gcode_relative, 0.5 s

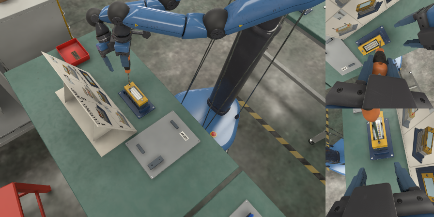R 512 -296 952, 0 57 -82, 100 0 0, 68. L 520 -204 1075, 0 2 -100, -68 -74 -2, 31. Base. Camera 844 347 1824, -35 -34 -88, -76 65 5

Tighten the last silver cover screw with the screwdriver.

T2 G91 G1 X1.7 Y0.9 Z0.0 A-0.2 B0.4 C-8.6 S0.5
